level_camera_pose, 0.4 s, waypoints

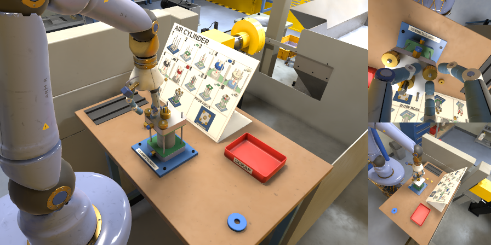R -90 482 640, 0 100 0, -55 0 84, 34, tips 0 -25 146, 21 13 146, -22 13 146. Base. Camera 646, 2 64 77, 100 -3 0
R477621410500600500445500584034t500500500i500500500m500500500 B500500500

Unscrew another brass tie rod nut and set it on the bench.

R477621410500600500506500600035t500499500
